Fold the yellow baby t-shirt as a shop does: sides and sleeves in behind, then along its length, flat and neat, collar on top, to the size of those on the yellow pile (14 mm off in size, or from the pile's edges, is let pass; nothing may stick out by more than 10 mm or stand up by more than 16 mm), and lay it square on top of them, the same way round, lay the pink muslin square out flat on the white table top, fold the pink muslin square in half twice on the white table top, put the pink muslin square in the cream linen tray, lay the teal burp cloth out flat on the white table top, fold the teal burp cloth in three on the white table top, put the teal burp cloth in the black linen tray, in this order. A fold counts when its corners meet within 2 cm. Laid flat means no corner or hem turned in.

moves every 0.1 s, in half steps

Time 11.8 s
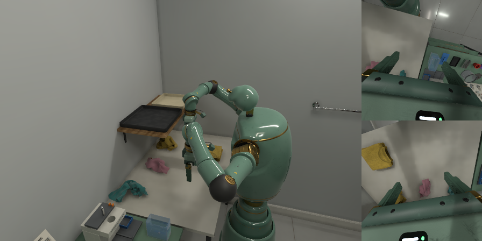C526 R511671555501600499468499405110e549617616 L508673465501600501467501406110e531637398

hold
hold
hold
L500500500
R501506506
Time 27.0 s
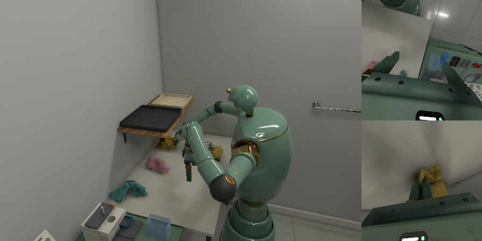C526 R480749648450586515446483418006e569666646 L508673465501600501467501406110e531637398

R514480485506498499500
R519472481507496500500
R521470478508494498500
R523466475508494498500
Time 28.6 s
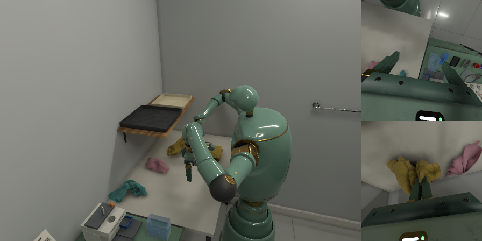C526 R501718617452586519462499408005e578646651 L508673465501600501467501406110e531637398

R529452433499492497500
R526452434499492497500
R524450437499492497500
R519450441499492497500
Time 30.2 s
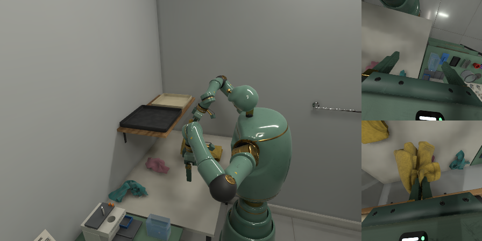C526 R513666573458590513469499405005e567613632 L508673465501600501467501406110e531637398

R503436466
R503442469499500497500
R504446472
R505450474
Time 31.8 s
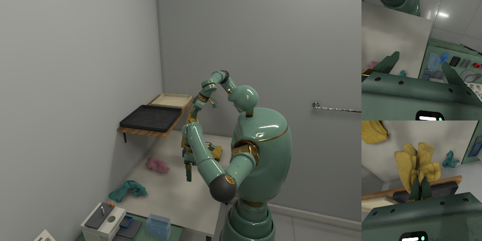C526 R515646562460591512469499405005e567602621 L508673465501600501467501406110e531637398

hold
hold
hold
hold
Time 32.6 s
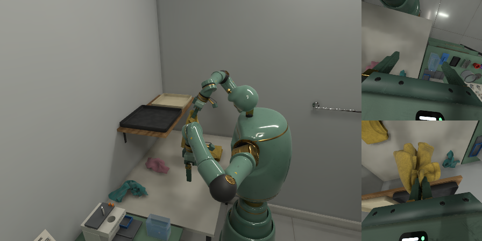C526 R515646562460591512469499405005e567602621 L508673465501600501467501406110e531637398

hold
hold
hold
hold
hold
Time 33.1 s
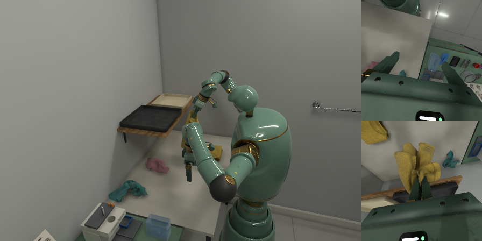C526 R515646562460591512469499405005e567602621 L508673465501600501467501406110e531637398

hold
hold
hold
hold
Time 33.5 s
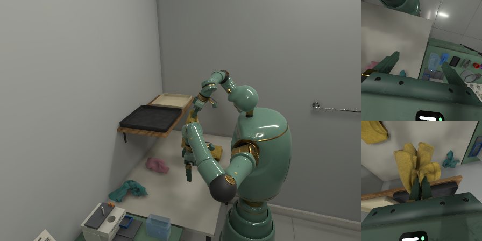C526 R515646562460591512469499405005e567602621 L508673465501600501467501406110e531637398

R502502501501506498500 L500500504503506502500
R503504502499514497500 L498500511505510503494
R503506502498520496500 L497500512508512503500
R502506504497522498500 L496500514508514503500
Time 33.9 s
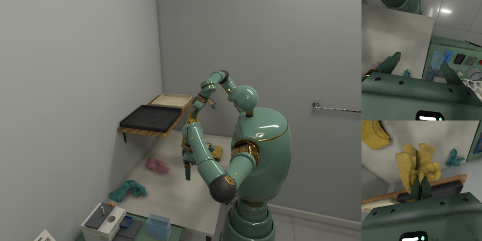C526 R515648562464592515459498409005e566601619 L507673467500600505460504409104e531638398

R502508504495526497500 L496500514509518504500e496514500
R505508503496528495500 L495500516508518505494
R506508502496528495500 L496500517511518505500
R506510502495530497500 L495500518511520505500
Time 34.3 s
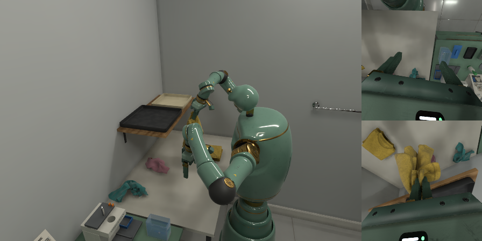C526 R516649563470593519441497419005e565601617 L506673470498599512447509415098e530640397

R505510503495532497500 L494500520513522506500
R507512504496534495500 L496500521513522506494
R508512503494534494500 L497500519513522506500
R506510502494534494500 L496500521513522506500
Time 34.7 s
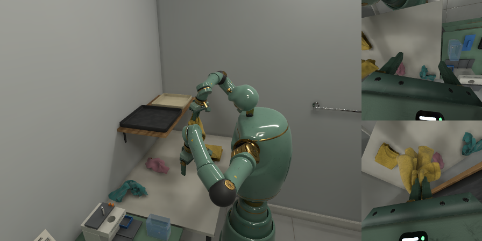C526 R517652563478595521423497436005e562601616 L505673475497598522434514426092e531641397

R505510503496536495500 L496500521513524506500
R506510502495536497500 L496498521513524506494
R508510503493536496500 L498498522513522506500
R508510503493534496500 L498500522513522506494
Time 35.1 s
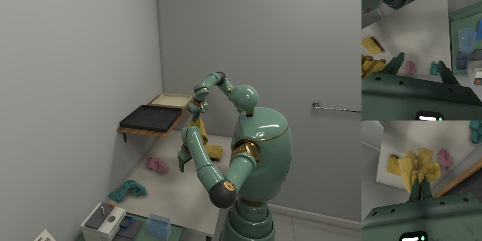C526 R518654564487597522409497459005e560603615 L504673479497595531421517440080e531643397

R508510503494534494500 L498500522513524506500
R506510502496534495500 L499500521513524506500
R504508500496534495500 L500500519513522506500
R506508502495532497500 L499498521513520506500
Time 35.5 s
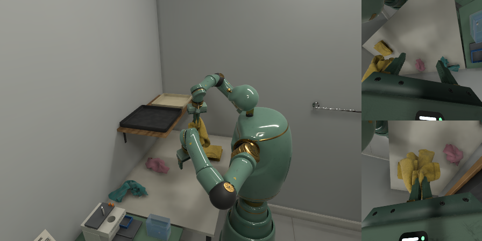C526 R519657564496598520402500483005e558604615 L504674484499592540412518457080e531644396

R506508502494532498500 L500498522513520506500
R504508500494532501500 L502500523516520505496
R504508500493534503500 L502500523517520506500
R504508500493536503500 L502500523517520506500
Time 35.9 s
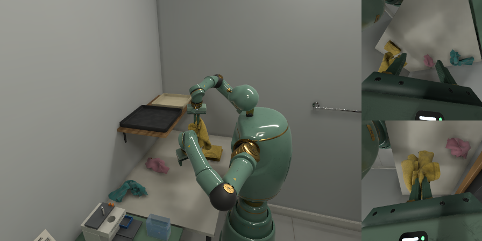C526 R520658564499599517400499504005e557607617 L504674488502587549406518470076e531645396

R504506500493536503500 L503498525517520506500
R504508500493536503500 L504498527519520507496
R504508500493538503500 L504500527519522507500
R504508500493538503500 L504500527519522507500
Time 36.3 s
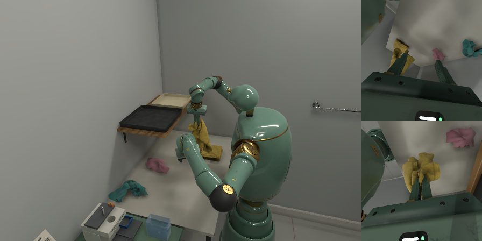C526 R520660564501599512405497530005e557610620 L505673494506580559402516488072e531647396

R504508500493538503500 L504500527519522507500
R502506501493536503500 L505498525519522507496
R503506499495536504500 L505498525517522506500
R503506499495534504500 L505498525517520506500
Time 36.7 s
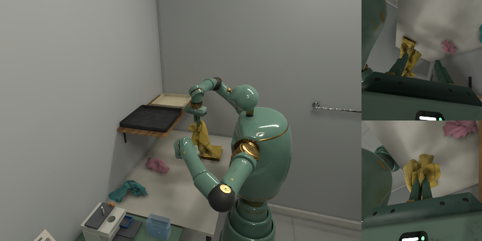C526 R521662564501600507418497558005e556614622 L506673500513572569401511508068e530647397

R502506501493534503500 L506500523517518506500
R502506501493532503500 L506500523516518505496
R503506499494530501500 L506498520514518504500
R503506499496526502500 L505498518514516504496
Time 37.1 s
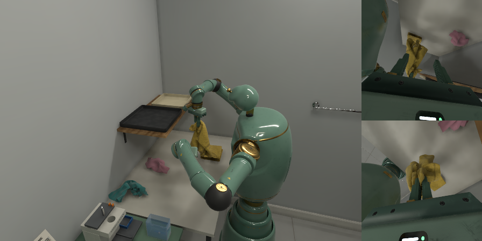C526 R521663565501600502434499575005e557617625 L507673504521564574403505523060e528647398

R502504501496524502500 L505498515513514506500
R502502501496522502500 L505498515511512505500
R502502501497518501500 L504498512509510504500
R503504499497514501500 L503500509506508502500
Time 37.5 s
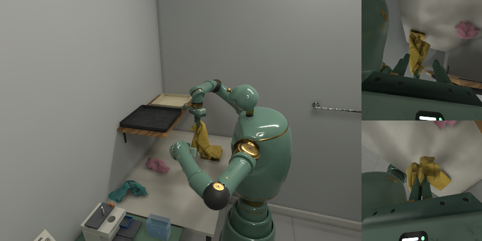C526 R521664565499600500445500584005e557619627 L508673507525559577405500531060e526648399

hold
L502500501502502501500
hold
R500498500500502500500
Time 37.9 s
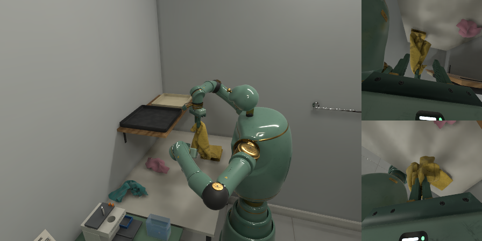C526 R521665565499600499447500585005e557619628 L508673508526558577405499533060e525648400

hold
hold
hold
hold
hold
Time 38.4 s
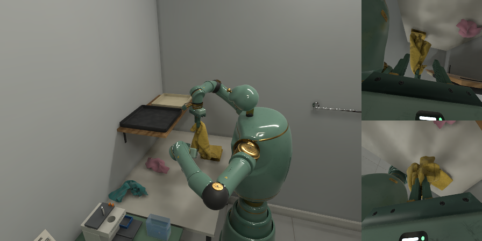C526 R521665565499600499447500585005e557619627 L508673508526558577405499533060e525648400

hold
hold
hold
hold
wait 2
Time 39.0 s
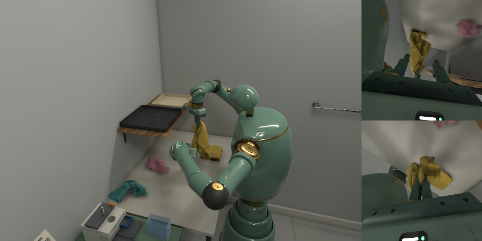C526 R521665565499600499447500585005e557619627 L508673508526558577405499533060e525648400

hold
hold
hold
R502498501500496500500 L505502508504500498500
R500496500500490500500 L506506516507502497497
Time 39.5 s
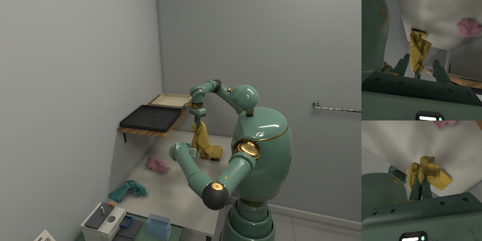C526 R521664565499600499445500584005e557619628 L508674509527557578406500533058e525648400

R500494500500488500500e501498498 L509508520508504495507e490496508
R500492500500486500500 L509508523509502497500
R499490502500484500500 L510510525512502496500
R499490502500484500500 L511512526513504494496
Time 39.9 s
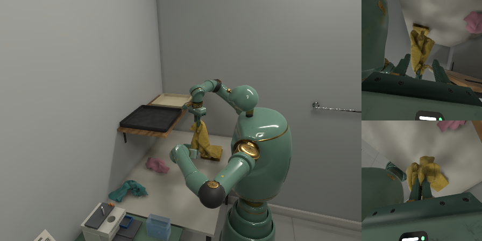C526 R521663565499600499436500577005e557618627 L510676514531550581406500535055e522648402

R500490500500482500500 L513512528513504494500
R498490499502480501500 L512512529513504494500
R497490501502478501500 L513512532513504494500
R499490502500478500500 L513514532513504494497
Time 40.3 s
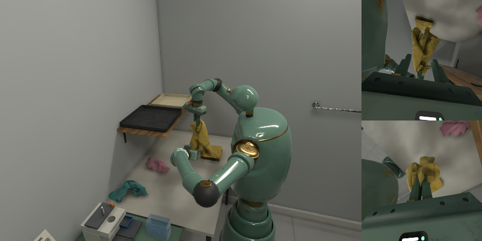C526 R520661565499600500425499566005e558617626 L513679520535540585408501538050e518650405

R499488502500478500500 L514514533516506494500e477532521
R499488502500478500500 L514514533516506494500
R498488499500478500500 L514514533516504494500e480542520
R498490499500478500500 L514512533516504494497
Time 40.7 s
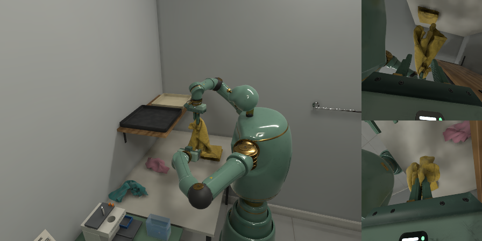C526 R520659565499600499415500553005e558615626 L515682527541528587409501542047e513657410

R497490501500478500500 L514514533514504493500
R499488502500478500500 L513512532514504493500
R502490501500478500500 L514512530513504494500
R500490500500480500500 L511512526513504494496
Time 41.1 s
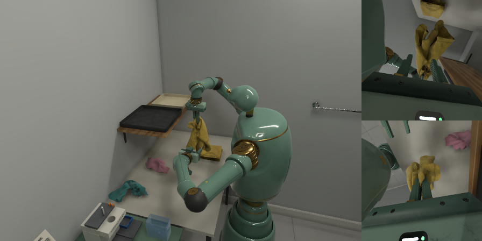C526 R519657565499600499408500539005e559614625 L518685534545517588411501545043e509667415

R500492500500482500500 L511512526513504494500
R498492499500482500500 L511510524512502496497
R500492500500484500500 L510508521509502497500
R500492500500488500500 L507508519509502497500
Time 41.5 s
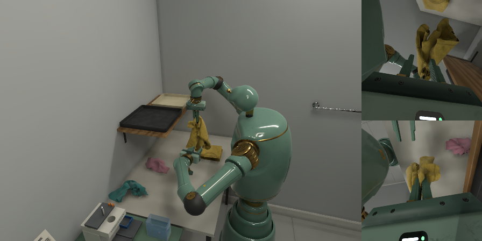C526 R519655565499600499404500528005e559613624 L520687539547509588412500547040e509676420

R500494500499490502500 L506506516508502495500
R500496500500490500500 L505504510507502497500
L503502507
hold
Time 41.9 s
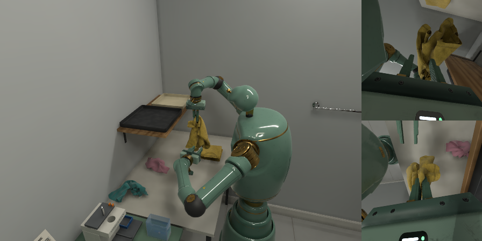C526 R519654565500600499403500523005e559612624 L520688541548504587413499548040e509682422

hold
hold
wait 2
R503500499
L503498499
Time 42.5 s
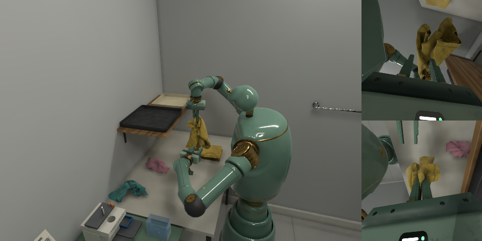C526 R519655565500600499403500523005e559612624 L520688541548504587412499548040e509682422

hold
hold
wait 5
L502500501
L507504504503498499500
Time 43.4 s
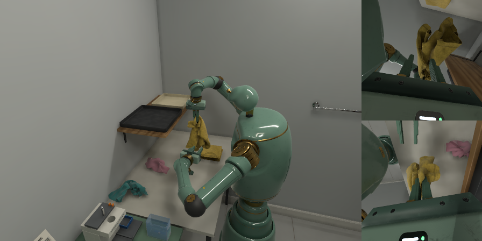C526 R519655565500600499403500523005e559612624 L521688541548504588412499548040e509682422

L512508508504498498500e513528506
L516512513507496497500
L521516516509496497496e521550511
L523516520510496495500e526558515
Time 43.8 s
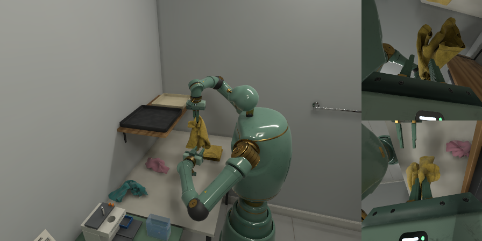C526 R519655565500600499403500523005e559612624 L525691544546498589411499546036e512690424

L523516520512496493500
L525516521512494493500e536558518
L526516522512494496494e541562522
L525516523512496496500e542560523
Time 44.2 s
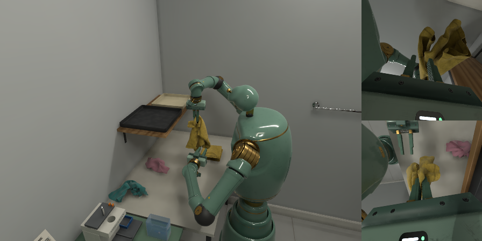C526 R519655565500600499403500523005e559612624 L530695549543488590410498543030e519702428

L524514522510496495500e541554524
L522512521508496495500e541548524
L519512522507496497500
L517508521506498499500
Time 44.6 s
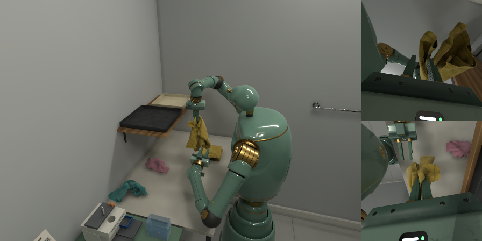C526 R519655565499600499403500523005e559612624 L534698554540482590409499540030e528713434

L515504521504498498500
L512502522
L510500521
L510498521
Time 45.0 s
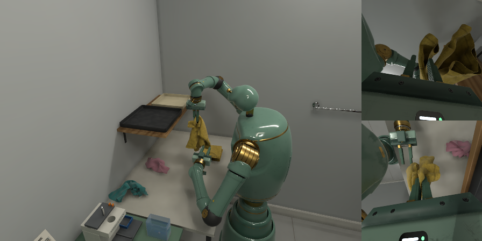C526 R519655565499600499403500523005e559612624 L536698558539480590408499540030e529715438

L510496521
L510494521
L510494521
L510494521
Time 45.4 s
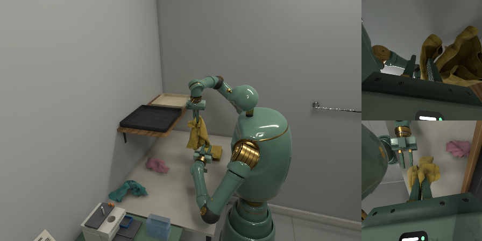C526 R519655565500600499403500523005e559612624 L538697562539480590408499540030e528716442

L509492520
L510494518
L508494517
L507494514
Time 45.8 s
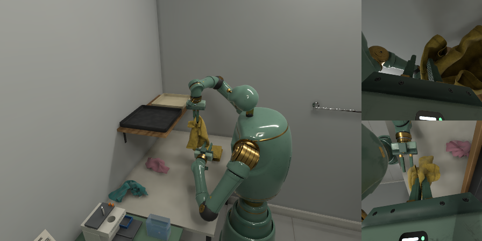C526 R519655565500600499403500523005e559612624 L540696567539480590408499540030e526717446

L506494513
L505496510
L505496508
L504498505
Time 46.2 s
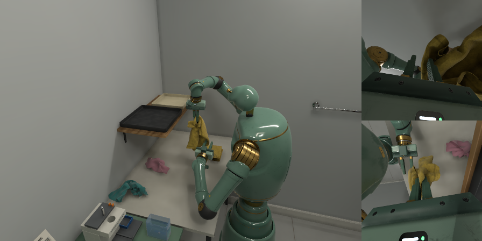C526 R519655565500600499403500523005e559612624 L541695569539480590408499540030e525717448

hold
hold
hold
hold
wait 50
